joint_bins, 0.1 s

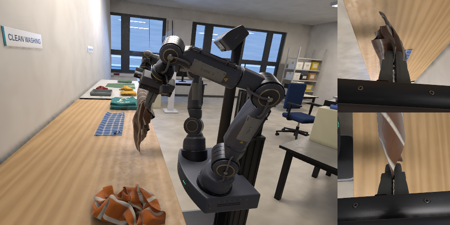R joints 30 -2 19 75 19 98 76, 389 -267 1137, 20 58 -79, 97 1 25, 2. L joints -21 -4 -6 80 7 88 -80, 386 163 1154, 23 -50 -83, 96 2 26, 3. Torso joints 377. Base. Camera 455 839 1318, -21 -94 -28, -98 19 7

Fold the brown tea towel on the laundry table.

128 128 128 128 128 128 128 0 128 128 128 129 128 128 128 0 128 128 128 128
